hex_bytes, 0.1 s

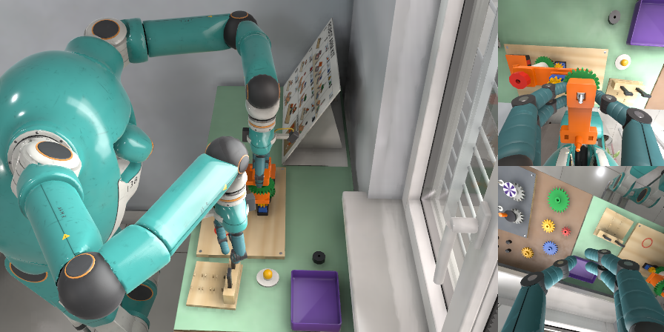R -52 852 754, 0 100 0, -35 0 94, 11, tips 0 -15 145, 12 14 146, -12 14 147. L 2 910 1044, -4 100 1, -6 1 -100, 34, tips 0 26 144, 12 -25 146, -12 -25 146. Base. Camera 1114, -2 65 76, 100 3 0

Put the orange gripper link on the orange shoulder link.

7488448918007FF7E9B2F8007AD800800858800800857800800800800800800800D6980087A827800793820800799820800800800
